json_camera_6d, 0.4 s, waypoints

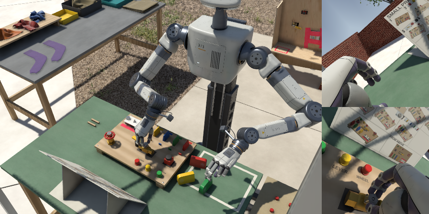R -73 179 1439, 3 76 65, -72 47 -51, 14, tips 15 32 124, 23 61 125, 6 62 125, -9 40 64, -21 39 58. L 213 284 1203, -35 88 32, 66 -1 75, 41, tips 15 -19 124, 24 -75 126, 7 -74 125, -10 -40 66, -22 -39 60. Base. Camera 2013, -3 -76 -65
{"right": {"position": [-0.073, 0.179, 1.439], "rotation": [0.689, 0.455, -0.564, -0.724, 0.466, -0.508], "gripper": 0.014, "thumb": [0.015, 0.032, 0.124], "index": [0.023, 0.061, 0.125], "middle": [0.006, 0.062, 0.125], "ring": [-0.009, 0.040, 0.064], "little": [-0.021, 0.039, 0.058]}, "left": {"position": [0.213, 0.284, 1.203], "rotation": [-0.665, -0.472, 0.578, 0.661, -0.012, 0.750], "gripper": 0.041, "thumb": [0.015, -0.019, 0.124], "index": [0.024, -0.075, 0.126], "middle": [0.007, -0.074, 0.125], "ring": [-0.010, -0.040, 0.066], "little": [-0.022, -0.039, 0.060]}, "base": [0.000, 0.000, 0.000]}

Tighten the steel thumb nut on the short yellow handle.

{"right": {"position": [-0.074, 0.178, 1.440], "rotation": [0.994, 0.050, -0.097, -0.106, 0.654, -0.749], "gripper": 0.000, "thumb": [0.017, 0.058, 0.113], "index": [0.022, 0.048, 0.120], "middle": [0.006, 0.049, 0.120], "ring": [-0.010, 0.040, 0.060], "little": [-0.021, 0.039, 0.055]}, "left": {"position": [0.214, 0.285, 1.203], "rotation": [-0.665, -0.472, 0.579, 0.661, -0.012, 0.750], "gripper": 0.041, "thumb": [0.015, -0.019, 0.124], "index": [0.024, -0.075, 0.125], "middle": [0.007, -0.074, 0.125], "ring": [-0.010, -0.040, 0.066], "little": [-0.021, -0.039, 0.060]}, "base": [0.000, 0.000, 0.000]}
